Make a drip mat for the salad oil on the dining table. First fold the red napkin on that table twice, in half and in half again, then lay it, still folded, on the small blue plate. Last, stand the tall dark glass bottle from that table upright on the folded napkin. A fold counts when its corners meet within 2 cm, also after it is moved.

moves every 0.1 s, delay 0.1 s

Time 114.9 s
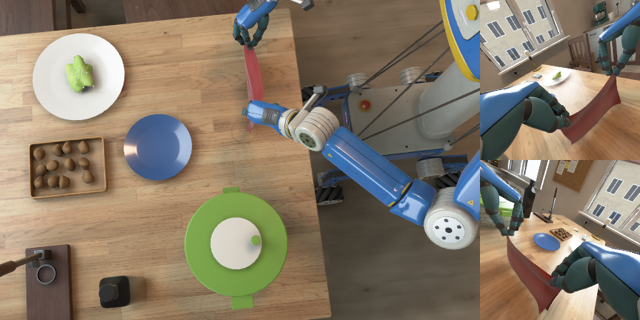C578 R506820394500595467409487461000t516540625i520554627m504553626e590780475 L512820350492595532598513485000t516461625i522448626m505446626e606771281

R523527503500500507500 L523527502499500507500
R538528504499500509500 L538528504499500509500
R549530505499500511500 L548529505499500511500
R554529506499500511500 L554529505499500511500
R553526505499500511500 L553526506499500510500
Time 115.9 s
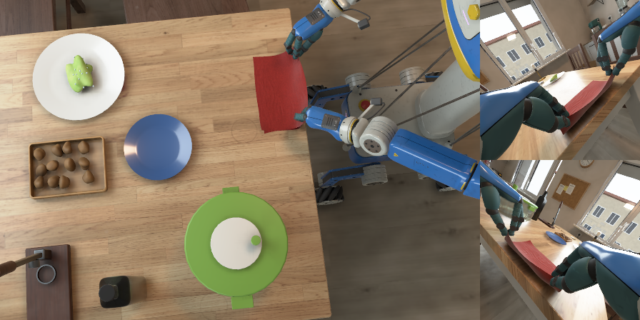C578 R537842398478591465415465462000t516540625i520554627m504554626e630783474 L543843354470591529592535484000t516461625i522448626m505447626e647782297

R485492499501500487500 L486492498502500487500
R478488498502500483500 L478487498502500483500
R476485498502500481500 L475485498502500482500
R483488498502500487500 L483488498501500487500
hold
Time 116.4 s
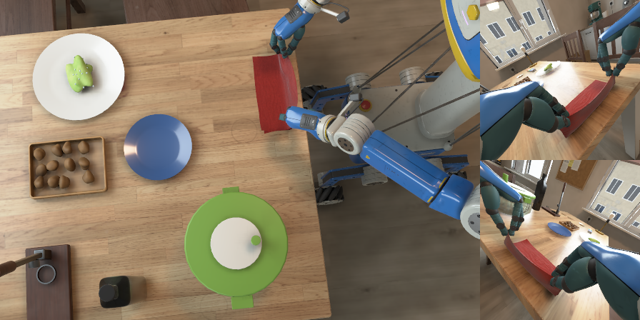C578 R528838397502595468409489461000t516540625i520554627m504553626e613783477 L534838353493595532598512485000t516461625i522448626m505447626e628778286

L502497500
hold
hold
hold
hold
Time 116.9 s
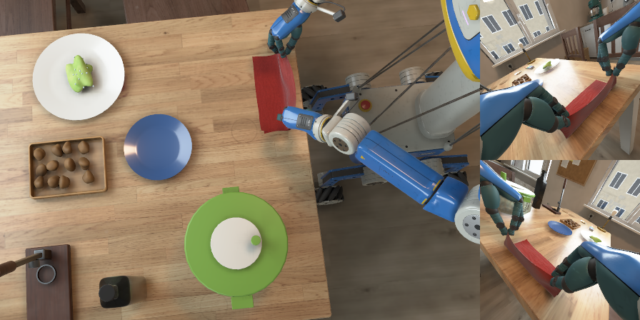C578 R528837397504595468408491461000t516540625i520554627m504553626e610783477 L534837353496595532598509485000t516461625i522448626m505447626e624777284

hold
L501498501
hold
hold
hold
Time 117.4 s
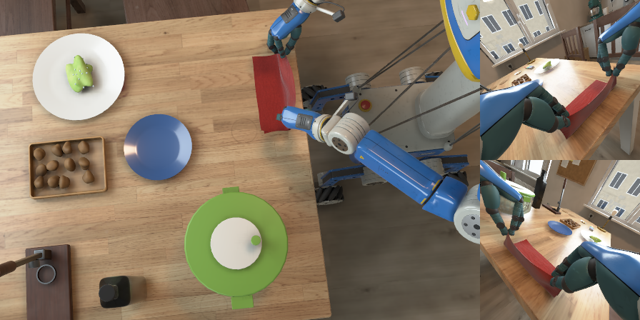C578 R528837397504595468408491461000t516540625i520554627m504553626e610783477 L533837353496595532598509485000t516461625i522448626m505447626e624777284

R490500500500500492500t502527488i499478490m501488494 L490500499501500492500t502471487i497521491m500510495
R480501499501500483500t502522491i499481492m500490495 L481501498502500484500t502476491i497517493m500508496
R474503498502500480500t501518493i499484494m500492496 L474502497502500480500t501480493i498515494m500507497
R475505498503500481500t501515495i499486495 L475505497502500480500t500481493i497512495
R478505498502500482500t501514495i500487495m501493497 L477505497502500482500t499482494i495510496m500506497
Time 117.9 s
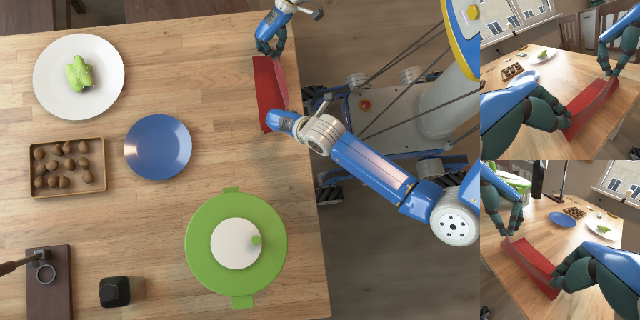C578 R521839396524592470409512461000t515539625i520554627m504553626e596782475 L526838352516592535598488485000t517463626i524450626m505446626e610773283

R480505498502500484500t501512496i501488496m501494497 L481506498501500484500t500484495i497509497
R480510498502500485500i500489496 L480511498501500485500t500485495
R479516498502500485500t500512496i499491497 L479516498501500485500i498508497m500505498
R480518498501500487500 L480518498501500488500t500486496
R484516499501500491500t500512496i499492497 L485516499501500491500t500487496m500504498
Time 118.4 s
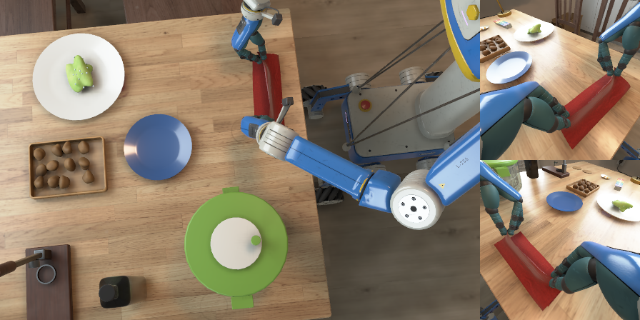C578 R511845395550582474416539462000t516537625i522552626m504553626e576778464 L516845351542583538591461484000t515462626i523448626m504447626e590769290

R493509500501501496500t499508497i499496498m500498498 L493509499501500495500t500491497i498504498m500501498
Rt499500499i499505500m500505499 Lt500500499i499494501m500495499
Rt499495499i499505498m500509499 Lt500506499i499491499m500492499
R502498501t499495499i500510499m500509500 Lt500508499i500489500m500492500
Ri500511500m500505500 Lt500506500i500494499m500495500
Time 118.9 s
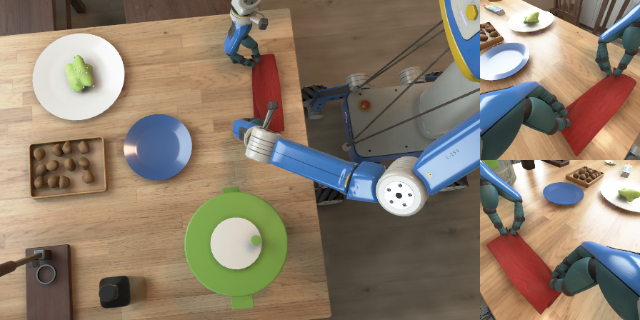C578 R508848394555580474418544463006t515535624i520553625m504559625e569776458 L513848350547579539588456483008t515464625i521442626m504441625e583769297

Ri501507500
Ri500502500
R499498500t500497500i500503500m500503500 L500498500t500503500i500498500m500498500
R494497499499500503500 L494497499499500504500
R487496498499500507500 L486496499499500507500m500498500
